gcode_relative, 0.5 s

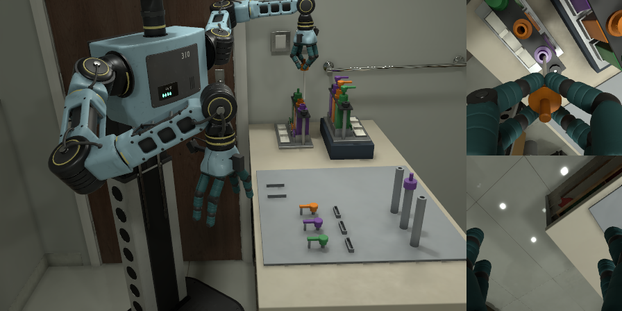R 470 -231 247, 0 0 -100, 0 100 0, 112, tips 19 -66 131, 19 66 131, -19 66 131, -19 -66 131. L 170 629 326, 0 0 -100, 100 -3 0, 0, tips 19 7 128, 19 -8 129, -19 -12 130, -19 13 130. Base. Camera 979 -811 720, -58 70 -43, 78 62 -4

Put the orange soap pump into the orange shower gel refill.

T2 G91 G1 X-34.7 Y40.2 Z-4.7 A0.2 B-0.1 C3.2 S0.0
